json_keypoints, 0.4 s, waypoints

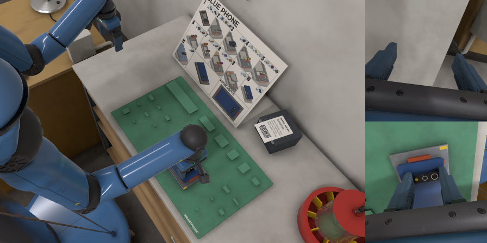R 441 -292 54, 0 0 -100, -100 6 0, 43. L 519 270 131, 1 0 -100, 0 100 0, 94. Base. Camera 125 -563 1069, 35 36 -86, 78 -63 6
{"right": {"points": [441.2, -291.6, 173.9, 472.4, -294.1, 53.9, 409.5, -290.0, 54.0]}, "left": {"points": [518.6, 269.8, 251.5, 519.3, 327.2, 131.7, 519.2, 213.2, 131.3]}, "base": [0.0, 0.0, 0.000]}

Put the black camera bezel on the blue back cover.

{"right": {"points": [441.9, -291.1, 167.4, 470.3, -293.3, 47.4, 413.3, -289.6, 47.4]}, "base": [0.2, 0.0, 0.000]}
